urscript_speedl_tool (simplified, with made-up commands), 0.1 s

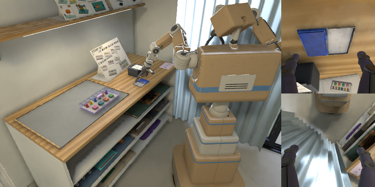R 560 520 1461, 0 100 0, -100 0 -3, 126, tips 0 -74 146, 0 74 147. L -8 773 1457, -35 91 22, -61 -5 -79, 126, tips 0 74 146, 0 -74 147. Base. Camera 1600, -1 54 84, 100 2 0

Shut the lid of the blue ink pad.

right: speedl(in_tool([0.000, 0.000, 0.000, 0.00, 0.00, 0.00]), a=5)
right: rq_move(0)
right: set_thumb([0.000, 0.000, 0.000])
right: set_index([0.000, 0.000, 0.000])
left: speedl(in_tool([0.025, 0.000, 0.055, 0.04, 0.01, -0.03]), a=5)
left: rq_move(0)
left: set_thumb([0.000, 0.000, 0.000])
left: set_index([0.000, 0.000, 0.000])
set_base([0.000, 0.000, 0.00])
